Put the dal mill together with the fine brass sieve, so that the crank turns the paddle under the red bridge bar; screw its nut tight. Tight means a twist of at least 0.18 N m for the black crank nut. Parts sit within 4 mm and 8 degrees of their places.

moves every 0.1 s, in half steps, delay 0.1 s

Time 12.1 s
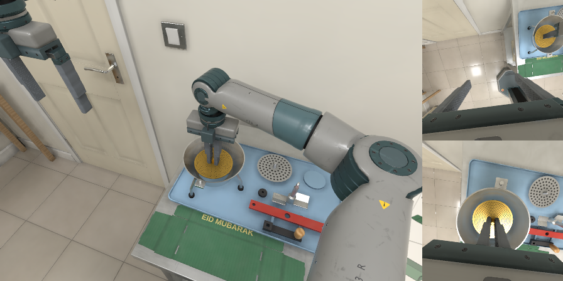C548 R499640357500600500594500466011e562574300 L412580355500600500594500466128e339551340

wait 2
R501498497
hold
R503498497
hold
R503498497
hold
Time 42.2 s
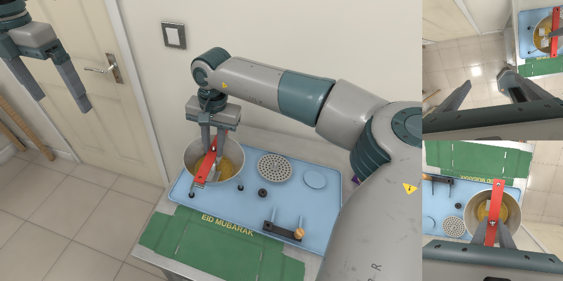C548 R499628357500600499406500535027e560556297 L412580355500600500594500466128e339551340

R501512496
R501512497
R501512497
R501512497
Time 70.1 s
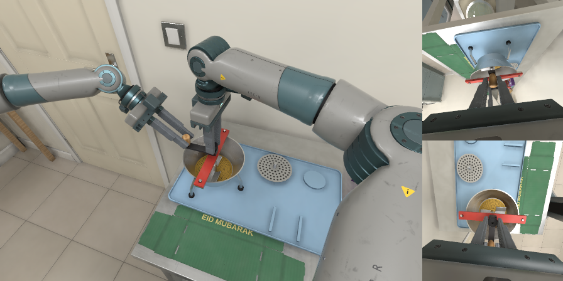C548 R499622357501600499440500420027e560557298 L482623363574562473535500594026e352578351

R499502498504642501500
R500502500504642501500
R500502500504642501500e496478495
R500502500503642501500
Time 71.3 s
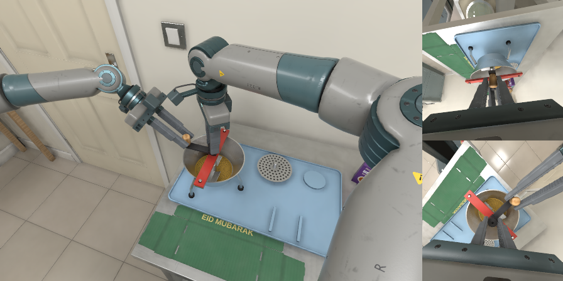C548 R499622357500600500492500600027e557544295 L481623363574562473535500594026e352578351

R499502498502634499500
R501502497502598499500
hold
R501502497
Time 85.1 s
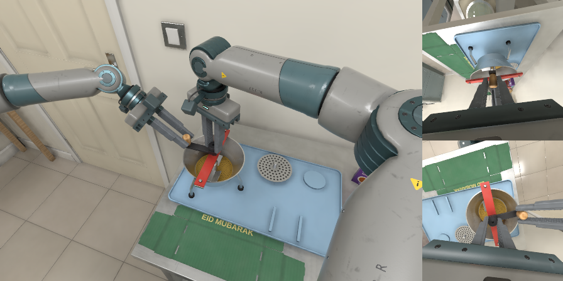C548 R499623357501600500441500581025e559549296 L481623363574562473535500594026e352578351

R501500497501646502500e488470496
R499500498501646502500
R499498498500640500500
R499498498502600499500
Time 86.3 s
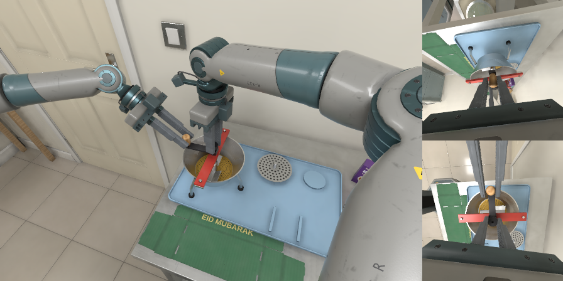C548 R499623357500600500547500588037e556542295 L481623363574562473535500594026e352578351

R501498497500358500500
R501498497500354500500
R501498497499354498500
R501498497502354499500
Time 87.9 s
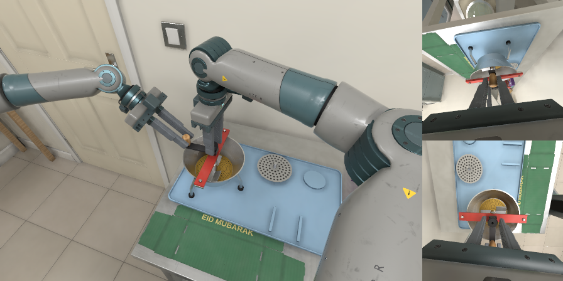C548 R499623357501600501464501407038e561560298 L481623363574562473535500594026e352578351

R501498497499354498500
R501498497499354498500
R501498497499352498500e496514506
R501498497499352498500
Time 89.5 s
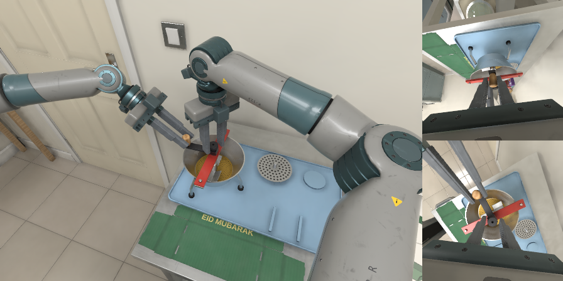C548 R499623357500600500582499557038e561568299 L481623363574562473535500594026e352578351

R501500496500594500500
R501498497500630500500
R501498497503640501500
R501498497503644501500
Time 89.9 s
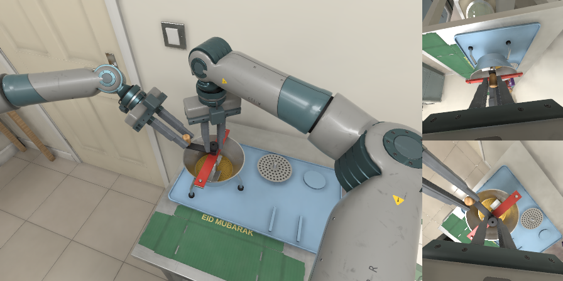C548 R499623357501600500598499520027e561566299 L481623363574562473535500594026e352578351

R501498497503646501500
R501498497501648502500
R501498497501646502500e497484499
R501498497503646501500
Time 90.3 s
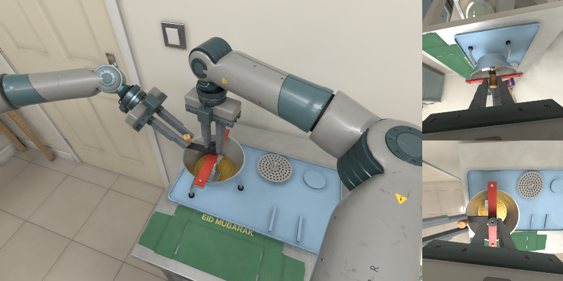C548 R499623357501600500581500441027e561565299 L482623363574562473535500594026e352578351

R501498497503646501500
R501498497503646501500
R501498497503646501500
R501498497503648501500
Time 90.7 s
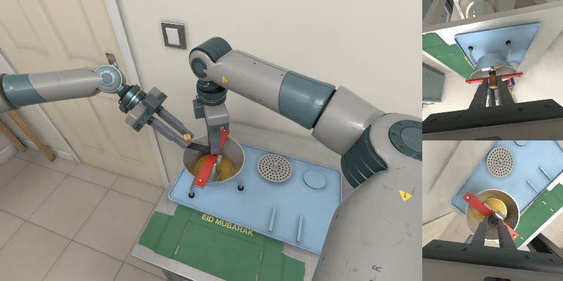C548 R499623357501600500511500401027e561561298 L481623363574562473535500594026e352578351

R501498497502648499500e497482497
R501500497502646499500
R499500498502646499500
R501500497503646501500
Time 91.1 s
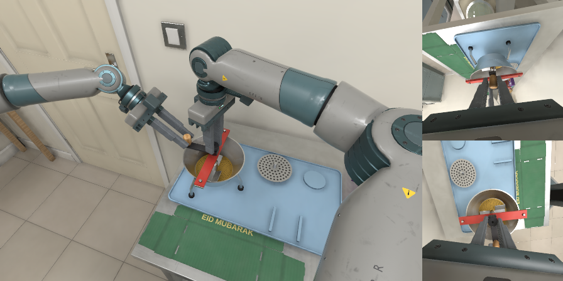C548 R499623357501600500433500426027e560558298 L481623363574562473535500594026e352578351

R501500497503646501500
R501500497503646501500e493476498
R501500497502646499500
R501500496502646499500
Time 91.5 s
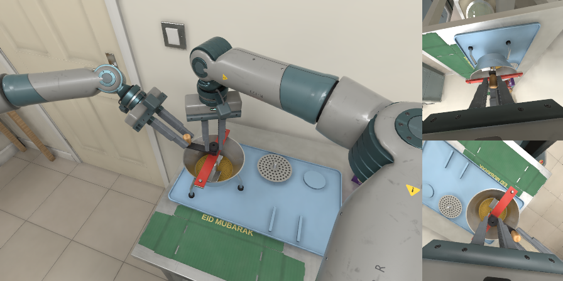C548 R499623357500600500400500500027e560555297 L482623363574562473535500594026e352578351

R501500496502648499500
R501500496500648500500
R501500497501646502500
R499500498501646502500
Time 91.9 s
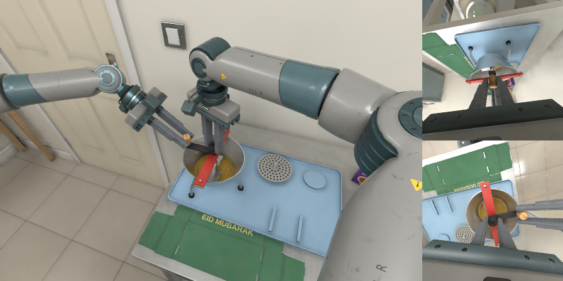C548 R499623357501600500433500574027e559551296 L481623363574562473535500594026e352578351

R499498498503646501500
R499498498502646499500e486468496
R499498498502638499500
R501498497502600499500
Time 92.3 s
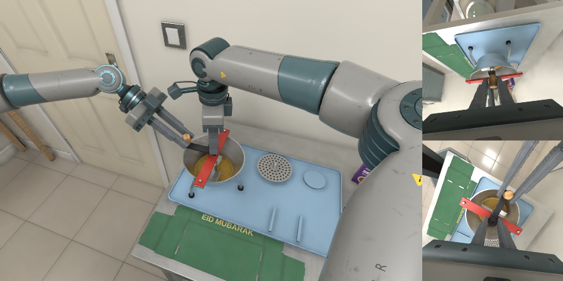C548 R499623357500600500510500599027e558546295 L482623363573562473535500594026e352578351

R501498497502556499500
R501498497
hold
hold
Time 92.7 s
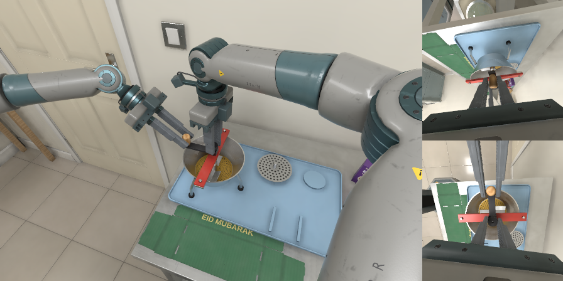C548 R499623357501600500551500586027e556543295 L481623363574562473535500594026e352578351

hold
R501498497502454499514
R501498497500408500511
R501498497500372500500
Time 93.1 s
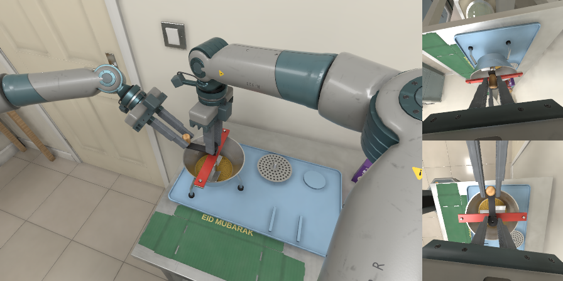C548 R499623357501600500547499588038e556543295 L481623363574562473535500594026e352578351

R501500497500358500500
R501500497500354500500
R501498497500354500500
R501498497500354500500
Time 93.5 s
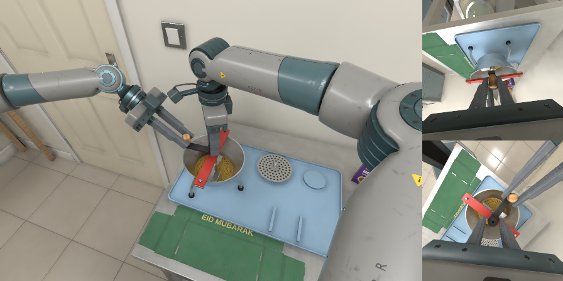C548 R499623357501600500473500596038e559548296 L482623363574562473535500594026e352577351

R501498497499354498500e501526508
R501498497499354498500
R501498497499354498500
R501498497500354500500
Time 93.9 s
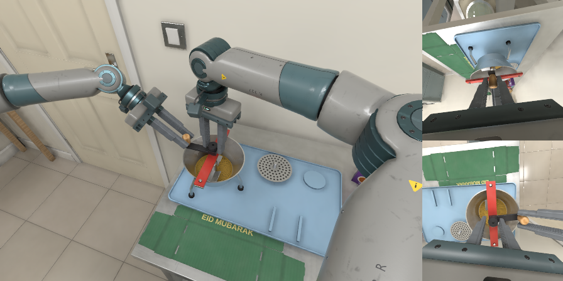C548 R499623357501600500406501535038e560554297 L481623363574562473535500594026e352578351

R501500497500354500500
R501498497500354500500
R501498496499354498500
R501498496499354498500e498520507
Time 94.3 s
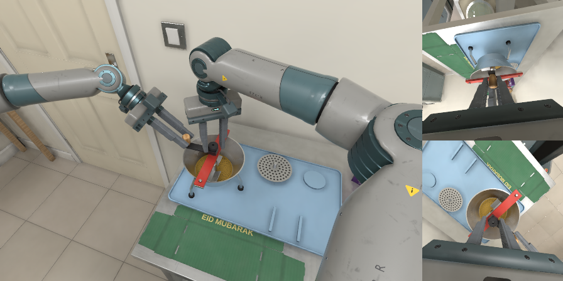C548 R499623357501600501407501464038e561557297 L482623363574562473535500594026e352578351

R499498498499354498500
R501500497497354499500
R501500497498354501500
R501498497498354501500
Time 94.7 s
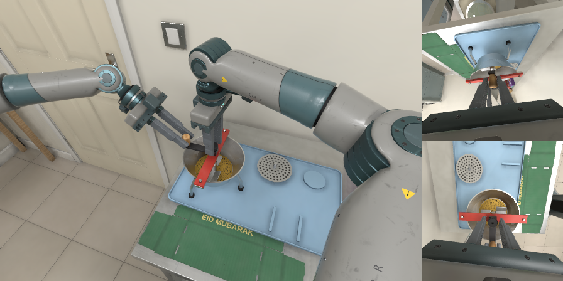C548 R499623357501600501464501407038e561560298 L481623363574562473535500594026e352578351

R501498497500354500500
R501498496499354498500e496512506
R501498496499354498500
R501498496499352498500
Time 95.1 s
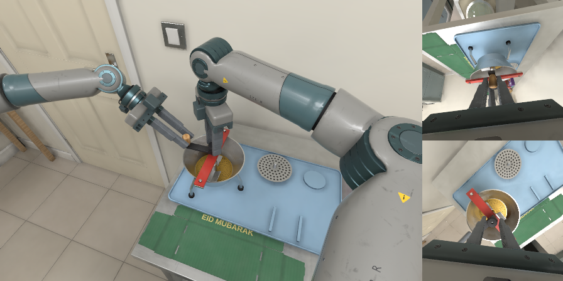C548 R499623357500600501545500411038e561563299 L482623363574562473535500594026e352578351

R501498497500352500500
R501498497500354500500
R501498497499354498500
R499498498499354498500
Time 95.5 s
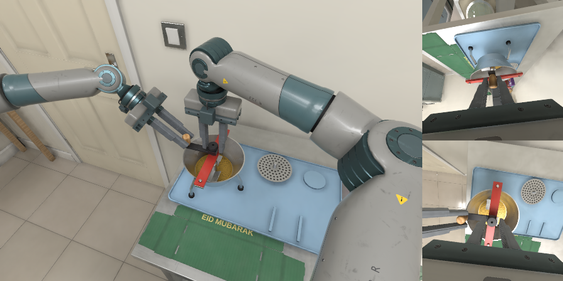C548 R499623357500600501597500474038e561566299 L481623363574562473535500594026e352578351

R499498498499362498500
R501500497499400498500
R501498497500444500500
hold
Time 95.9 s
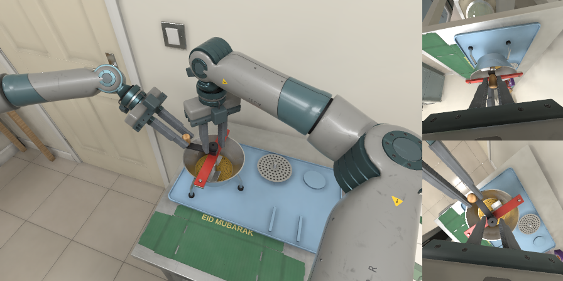C548 R499623357501600501587499549038e561568299 L481623363574562473535500594026e352578351

hold
hold
hold
R501500497500548500462
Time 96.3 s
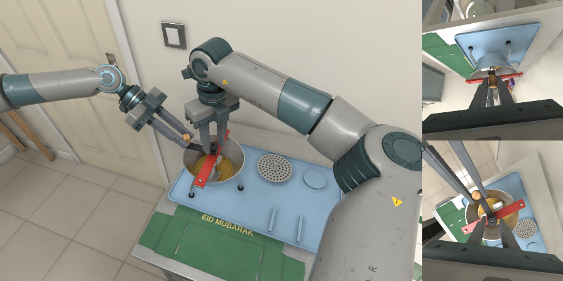C548 R499623357500600501582499557038e561568299 L481623363574562473535500594026e352578351

R501500497500594500500e499490498
R501498497500630500500
R501498497501642502500
R501498497503644501500
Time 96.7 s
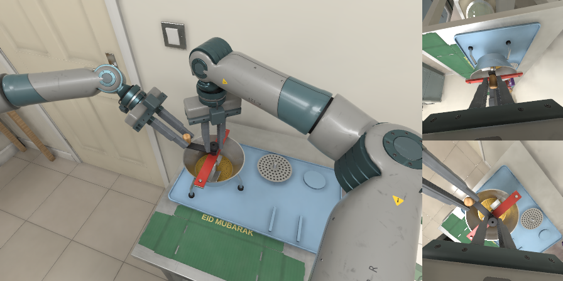C548 R499623357501600500598499520026e561567299 L481623363574562473535500594026e352578351

R501498497503646501500
R501498497503646501500
R501498497501646502500e497486499
R499498498501646502500
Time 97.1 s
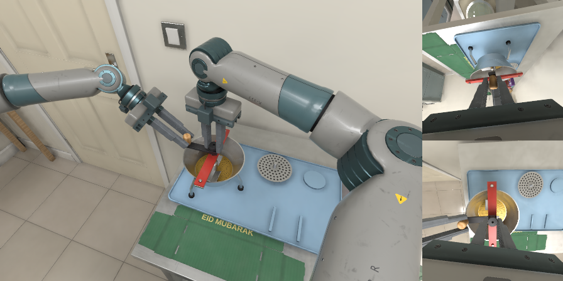C548 R499623357501600500581500441026e561565299 L482623363574562473535500594026e352578351

R499498498503646501500
R499498498502646499500
R501498497503646501500
R501500497503648501500
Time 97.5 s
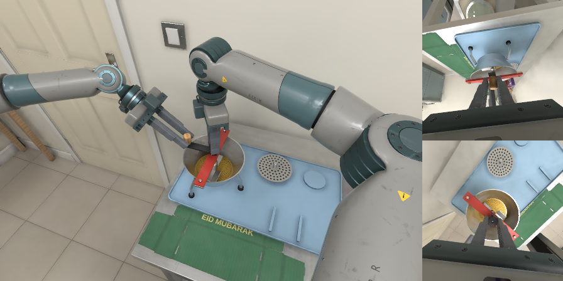C548 R499623357501600500511500401026e561562299 L482623363573562473535500594026e352578351

R501500497503648501500
R501500497502648499500e497480497
R501500497502646499500
R501500497502646499500
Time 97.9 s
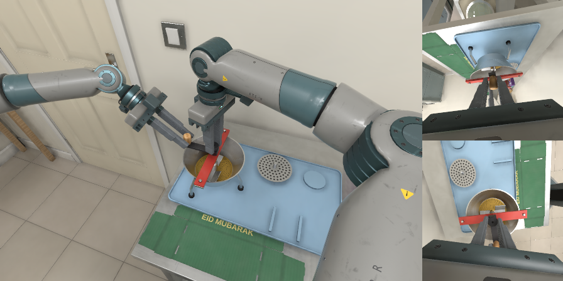C548 R499623357500600500433500426026e561559298 L481623363574562473535500594026e352578351

R501500497502646499500
R501500497502646499500
R501500497502648499500
R501500497502648499500e494476496
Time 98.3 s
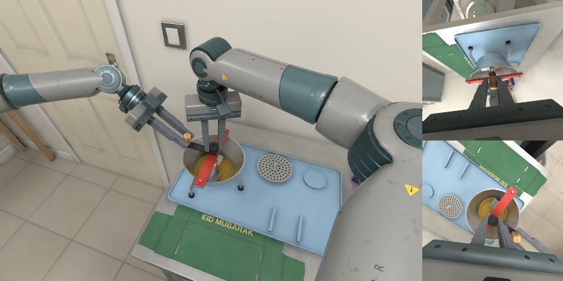C548 R499623357500600500400500499026e560556297 L481623363574562473535500594026e352578351

R501500497502642499500
R501500497502616499500
R501500497502588499500
R501500497502564499500
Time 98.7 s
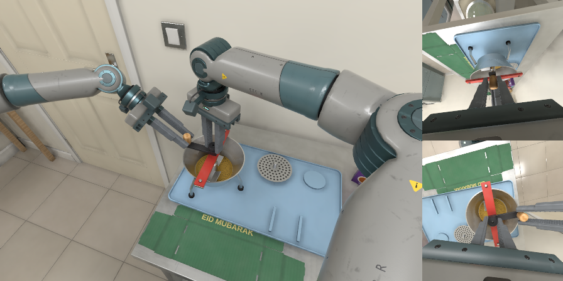C548 R499623357500600500429500571026e559552296 L481623363574562473534500594027e352578351

R501500497502554499500
R501500497500550500500
R499500498500550500500
R499500498500550500500
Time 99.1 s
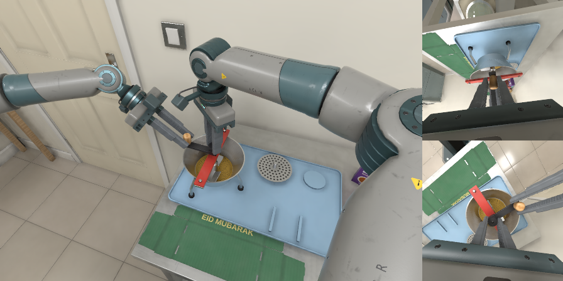C548 R499623357500600500457500590026e559550296 L482623363574562473534500594027e352578351

R499500498502550499500
R501500497502550499500
R501500497502550499500
R502500499502550499500
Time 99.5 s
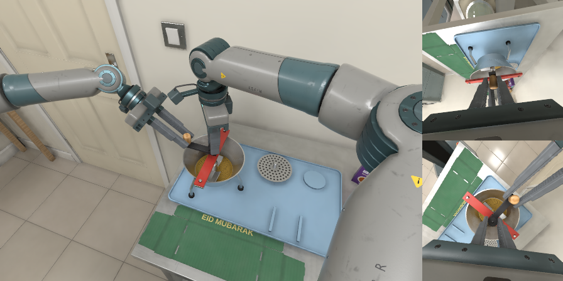C548 R499623357501600500483500599026e558548296 L481623363574562473534500594027e352578351

R502500499502556499500
R500500500502582499500
R500500500503604501500e489478498
R500500500503586501500
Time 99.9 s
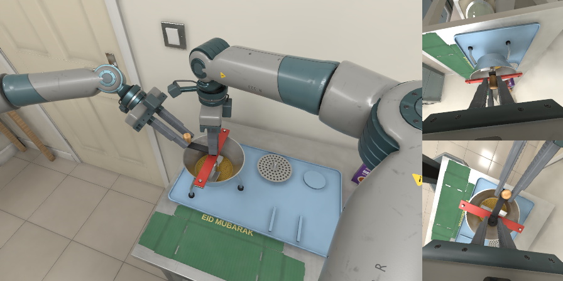C548 R499623357501600500516500599026e558547295 L482623363574562473534500594027e352578351

R500498500502552499500
hold
hold
hold
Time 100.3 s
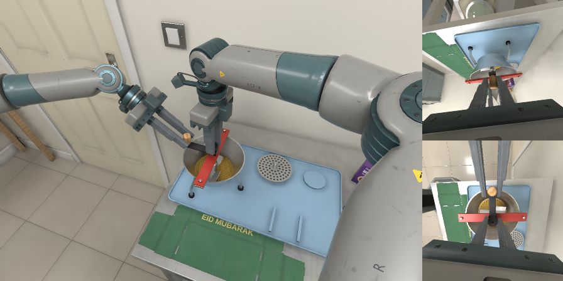C548 R499623357501600500551500586026e557544295 L482623363574562473534500594027e352578351

hold
R501498497500500500500
hold
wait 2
R501498497500500500522 L501498496500500500522
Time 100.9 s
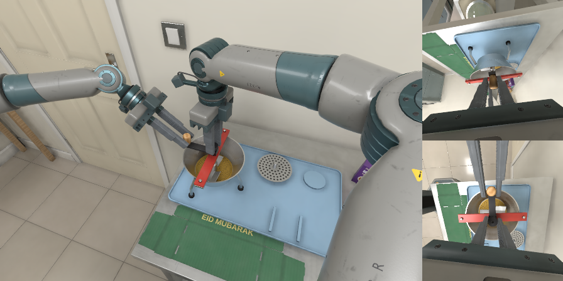C548 R499623357501600500551500586026e557544295 L481623363574562473534500594026e352578351

R501498497502502499500
hold
hold
hold
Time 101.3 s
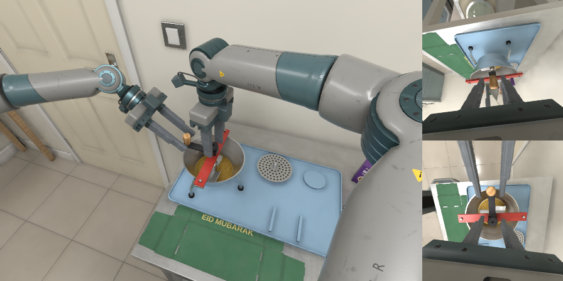C548 R499623357501600500552499586048e557543295 L481623363574562473534500594048e352578351

hold
R499490498 L496492499
R499474498 L484484503
R499450498500498500500 L470470510
R501426497500492500500 L453456516
